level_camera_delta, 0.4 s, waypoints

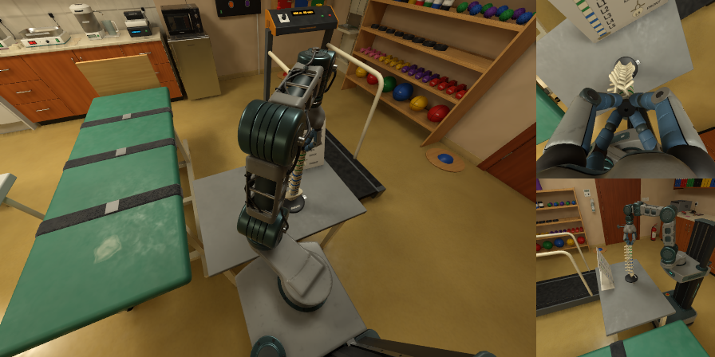R 130 440 515, 0 100 0, 61 0 -79, 24, tips 0 -21 157, 22 0 157, 0 22 157, -20 0 157. Base. Head -22 52. Camera 858, 0 78 62, 100 0 0

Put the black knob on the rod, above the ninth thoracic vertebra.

R501502501500585500485t501511495i480500489m502482491r515500492 B500500500
